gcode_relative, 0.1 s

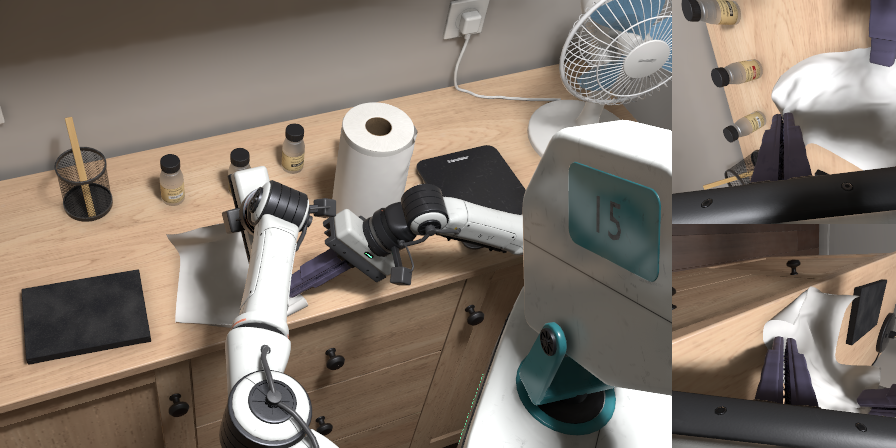R 468 -236 859, 63 36 -69, 62 29 73, 3. L 577 -249 948, 47 -42 -78, -55 55 -63, 2. Camera 176 516 1962, 19 -62 -76, -92 -39 9

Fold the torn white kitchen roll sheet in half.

T1 G91 G1 X-3.7 Y2.7 Z0.0 A-0.3 B0.4 C1.2 S6.9
T2 G91 G1 X-3.3 Y2.4 Z0.4 A0.7 B0.7 C0.0 S0.3
